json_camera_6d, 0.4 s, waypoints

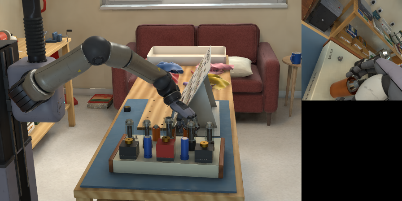R 127 110 1657, 2 95 31, 80 18 -58, 38, tips 12 14 105, 20 64 105, 5 65 106, -8 34 55. Base. Camera 718, -3 -95 -31
{"arm": {"position": [0.127, 0.110, 1.657], "rotation": [0.602, -0.259, 0.755, 0.798, 0.177, -0.575], "gripper": 0.038, "thumb": [0.012, 0.014, 0.105], "index": [0.020, 0.064, 0.105], "middle": [0.005, 0.065, 0.106], "ring": [-0.008, 0.034, 0.055]}, "base": [0.000, 0.000, 0.000]}

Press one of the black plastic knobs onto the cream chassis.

{"arm": {"position": [0.131, 0.050, 1.666], "rotation": [0.494, -0.281, 0.823, 0.869, 0.142, -0.473], "gripper": 0.039, "thumb": [0.012, 0.013, 0.105], "index": [0.020, 0.064, 0.105], "middle": [0.005, 0.065, 0.106], "ring": [-0.008, 0.034, 0.055]}, "base": [0.000, 0.000, 0.000]}
